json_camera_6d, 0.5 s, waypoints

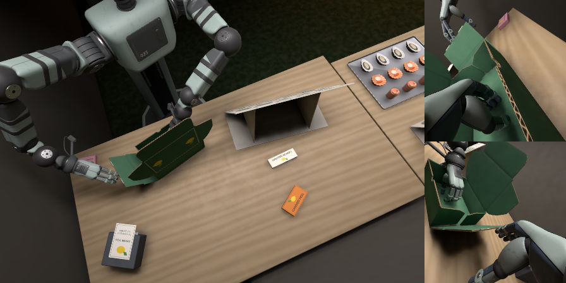R -402 115 879, 30 29 91, 89 26 -38, 81, tips 12 -11 103, 17 89 104, 3 90 105, -11 90 102. L -175 10 1013, 6 36 93, 66 -71 24, 26, tips 12 -19 104, 17 -58 105, 4 -59 105, -11 -59 102. Base. Camera 1732, -6 -36 -93
{"right": {"position": [-0.402, 0.115, 0.879], "rotation": [0.351, -0.919, 0.181, 0.886, 0.263, -0.382], "gripper": 0.081, "thumb": [0.012, -0.011, 0.103], "index": [0.017, 0.089, 0.104], "middle": [0.003, 0.090, 0.105], "ring": [-0.011, 0.090, 0.102]}, "left": {"position": [-0.175, 0.010, 1.013], "rotation": [-0.749, -0.601, 0.280, 0.661, -0.713, 0.236], "gripper": 0.026, "thumb": [0.012, -0.019, 0.104], "index": [0.017, -0.058, 0.105], "middle": [0.004, -0.059, 0.105], "ring": [-0.011, -0.059, 0.102]}, "base": [0.000, 0.000, 0.000]}

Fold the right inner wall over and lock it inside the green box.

{"right": {"position": [-0.387, 0.102, 0.870], "rotation": [0.103, -0.966, 0.239, 0.948, 0.023, -0.317], "gripper": 0.081, "thumb": [0.012, -0.011, 0.104], "index": [0.017, 0.090, 0.104], "middle": [0.003, 0.090, 0.105], "ring": [-0.011, 0.090, 0.102]}, "left": {"position": [-0.174, 0.011, 1.016], "rotation": [-0.750, -0.599, 0.280, 0.659, -0.715, 0.234], "gripper": 0.026, "thumb": [0.013, -0.020, 0.105], "index": [0.018, -0.059, 0.106], "middle": [0.004, -0.059, 0.105], "ring": [-0.011, -0.059, 0.102]}, "base": [0.000, 0.000, 0.000]}
